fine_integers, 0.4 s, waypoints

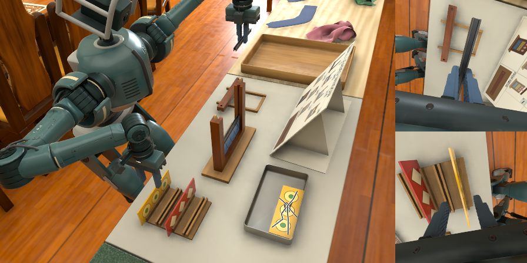R 338 -313 120, 1 -1 -100, -100 0 -1, 44. L 408 278 291, 0 0 -100, 100 0 0, 10. Base. Camera 802 -799 887, -37 64 -67, 90 43 -9
33787,-31253,12004,-22168,22247,-204,4369,40800,27775,29105,22182,22207,64,996,0,0,0

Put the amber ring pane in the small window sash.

33717,-31176,6470,-22164,22252,-193,2123,40811,27754,29134,22177,22207,63,42,1,0,0
